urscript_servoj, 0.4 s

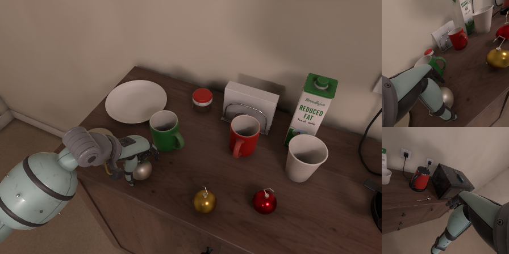R joints 120 20 -80 108 -94 100 -93, 454 6 1259, 0 0 -100, 100 0 0, 96, tips 15 -12 123, 21 106 124, 4 106 125, -13 107 122. L joints -31 36 54 119 46 -77 17, 308 601 902, 6 -8 -100, -82 -57 0, 53, tips 15 0 124, 15 -93 126, 6 -43 74, -10 -40 66. Torso joints 430. Camera 302 171 1561, 19 61 -77, 95 -33 -2
servoj([2.0986, 0.3482, -1.3924, 1.8931, -1.6471, 1.7381, -1.6148]) # right
rq_move(0) # right
set_thumb([0.015, -0.012, 0.123]) # right
set_index([0.021, 0.106, 0.124]) # right
set_middle([0.004, 0.106, 0.125]) # right
set_ring([-0.013, 0.107, 0.122]) # right
servoj([-0.5426, 0.6201, 0.9373, 2.0693, 0.8093, -1.3408, 0.3003]) # left
rq_move(114) # left
set_thumb([0.015, 0.000, 0.124]) # left
set_index([0.015, -0.093, 0.126]) # left
set_middle([0.006, -0.043, 0.074]) # left
set_ring([-0.010, -0.040, 0.066]) # left
set_torso([0.430])

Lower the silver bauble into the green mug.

servoj([2.0987, 0.3460, -1.3930, 1.8913, -1.6474, 1.7383, -1.6149]) # right
servoj([-0.4908, 0.5253, 1.0216, 1.9947, 0.9561, -1.2980, 0.3262]) # left
rq_move(113) # left
set_thumb([0.014, 0.001, 0.124]) # left
set_index([0.015, -0.094, 0.125]) # left
